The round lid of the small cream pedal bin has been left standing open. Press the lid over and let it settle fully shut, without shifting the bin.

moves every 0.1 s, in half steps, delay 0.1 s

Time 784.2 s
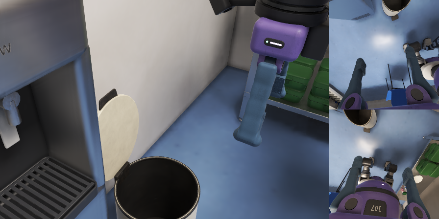C536 R577548431500600500551500586100e629517487 L533559328500600500551500586100e583523267

hold
R500506500 L500506500
R500518500e500518500 L500518500e500518500
R500534500e500536500 L500534500e500534500
R500548500e500544500 L500548500e502542499
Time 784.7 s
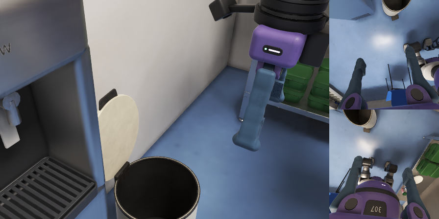C536 R577553431500600500551500586100e630521487 L533564328500600500551500586100e583526267

R500548500e501542502 L500548500e502538499
R500542500e500540500 L500542500e500538500
R500538500e500540500 L500538500e500540500
R500536500e500538500 L500538500e500540500
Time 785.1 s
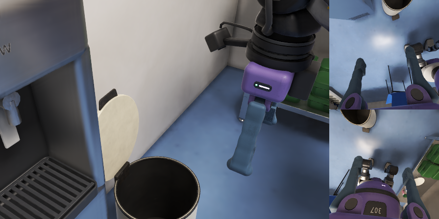C536 R577563431500600500551500586100e630531487 L533574328500600500551500586100e583535267

R500532500e500536500 L500532500e498538501
R500518500e497524499 L500518500e496532502
hold
hold
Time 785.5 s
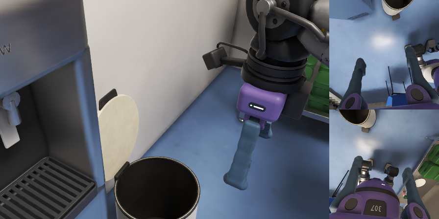C536 R577567431500600500551500586100e629536487 L533578328500600500551500586100e582542267

R500500500
hold
L500502500500500500475
L492504511502500504500
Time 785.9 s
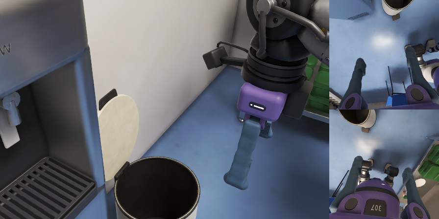C536 R577567431500600500551500586100e629536487 L533578328500600500551500586100e582541267

L480506526504500507460
L464512548506498512460e475542535
L450516568509498518460
L442516579513498520466
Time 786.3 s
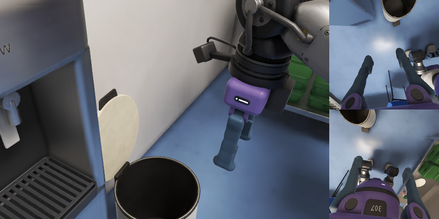C536 R577567431500600500551500586100e629535487 L526580338491600505550501586044e577550275

L437518584514498522460
L436518587513498525475
L436518587513498525500
L436518587513496525500
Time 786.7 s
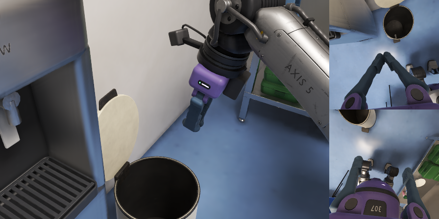C536 R577567431500600500551500586100e629536487 L510585358473595514549501587000e570561289

L436518585513496525500
L436518585515498524500
L436518587515498524500
L438518586513498525500
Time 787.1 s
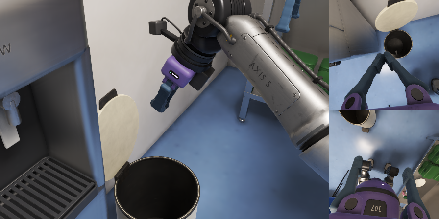C536 R577567431500600500551500586100e629536487 L495589378457587522547501588000e566567303

L437518584513498525500
L436518585513498525500
L436516585515498524500
L439516583515498524500
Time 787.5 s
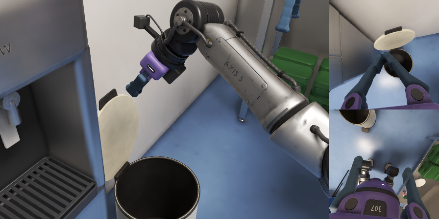C536 R577567431500600500551500586100e629536487 L483592394444578529546500589000e563571319

L440516580513496525500
L450514568511498521500
L463512550508498516500
L476506528505498511500
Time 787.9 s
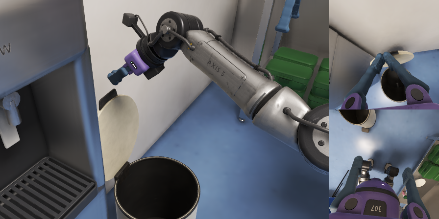C536 R577567431500600500551500586100e629536487 L472595409433566533544500590000e563572333

hold
L497502499
hold
hold
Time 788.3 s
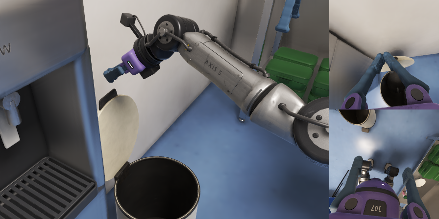C536 R577567431500600500551500586100e629536487 L470595410431564533544500590000e563572334

hold
hold
L499502498
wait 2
L498502501
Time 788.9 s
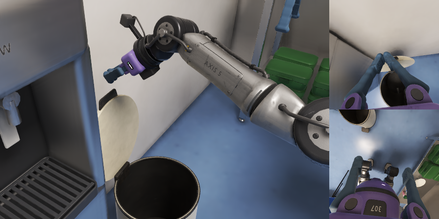C536 R577567431500600500551500586100e629536487 L470595410431564533544500590000e563572334

L483510506
L468522516
L456534523
L450542526
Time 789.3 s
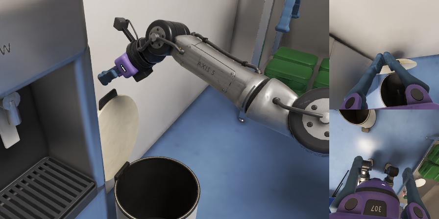C536 R577567431500600500551500586100e629536487 L464600413431565533544500590000e562569342

L461548520
L479550511
L500546500
L518534491501500497500
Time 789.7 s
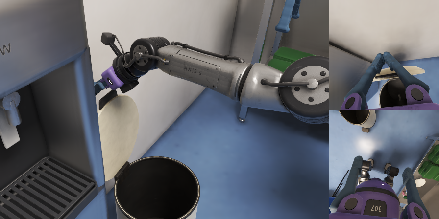C536 R577567431500600500551500586100e629536487 L459612415432565533544500590000e562565352

L536518479499500494500
L551504472495500491500e507538431
L563510465495500489500
L569516464494500488500
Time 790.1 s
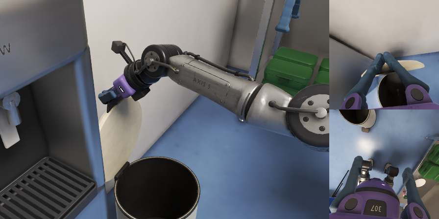C536 R577567431500600500551500586100e629536487 L469613410435569532544500590000e564574338

L575524462494500488500
L577530461493500486500
L578538460493500486500
L575538462495500487500
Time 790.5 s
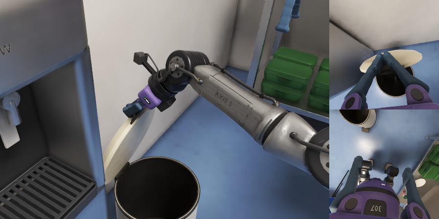C536 R577567431500600500551500586100e629536487 L488619401443577528544500590000e570581325

L561538469495500487500
L543532478495500491500
L523518488497500495500
hold
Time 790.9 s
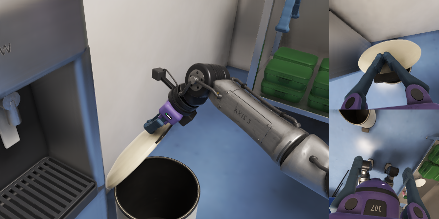C536 R577567431500600500551500586100e629536487 L496624397447581526544500590000e573584318

hold
hold
hold
hold
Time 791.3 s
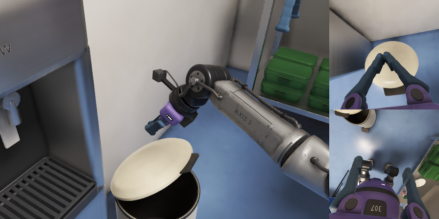C536 R577567431500600500551500586100e629536487 L496624397447581526544500590000e573584318

L501500502
hold
hold
hold
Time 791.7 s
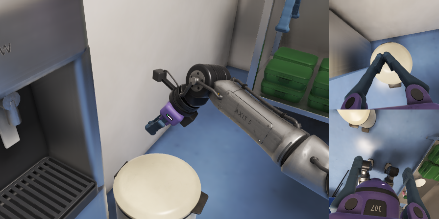C536 R577567431500600500551500586100e629536487 L496624397447581526544500590000e573584319

L511486495497500495533e492490493
L524472490495500489540
L537454481491500482540
L548444475488500477540
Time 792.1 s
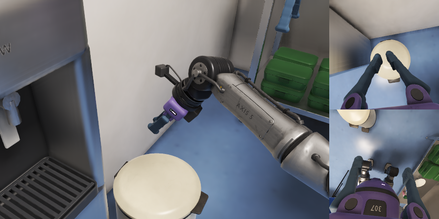C536 R577567431500600500551500586100e629536487 L501619395454586523544500590037e572581316

L553438473487500475540
L553438473487500475540
L541450479489500479534
L528466485492500484500
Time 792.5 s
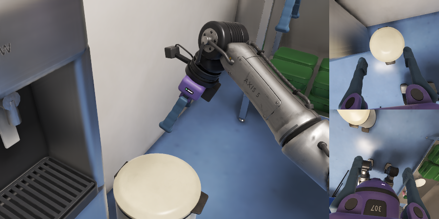C536 R577567431500600500551500586100e629536487 L513605389470594515544500590100e568577315

L516484492
hold
hold
hold
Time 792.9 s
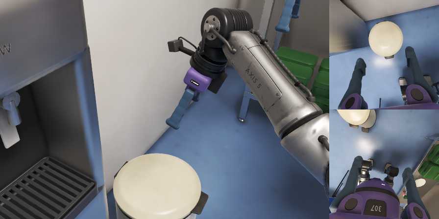C536 R577567431500600500551500586100e629536487 L514604388472595514544500590100e568576315

hold
hold
hold
hold
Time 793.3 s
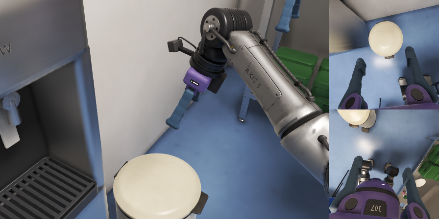C536 R577567431500600500551500586100e629536487 L514604388472595514544500590100e568576315

hold
hold
hold
hold
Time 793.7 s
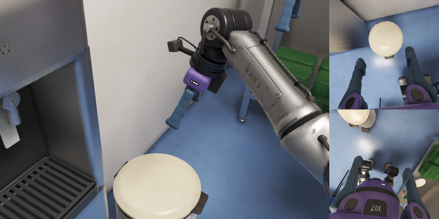C536 R577567431500600500551500586100e629536487 L514604388472595514544500590100e568576315

done
